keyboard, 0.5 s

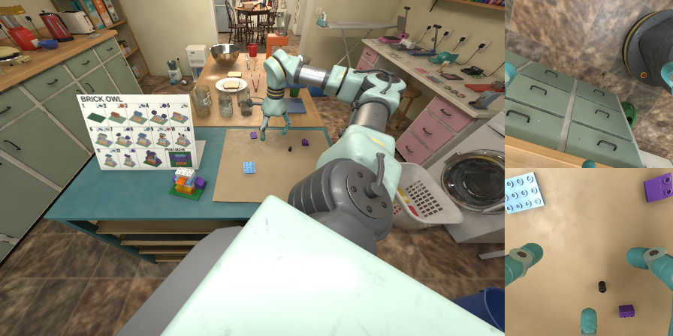R 79 435 564, 0 100 0, 61 0 79, 87, tips 0 -57 147, 42 24 147, -42 24 147. L -523 336 -226, 0 100 0, 59 0 81, 142, tips 0 82 147, 71 -41 147, -71 -41 147. Base. Head -54 50. Camera 1432, 0 77 64, 100 0 0

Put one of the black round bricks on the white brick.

R> d75 f32 w13 x43 thumb 0 17 -9 index -16 -9 -13 middle 17 -10 -12
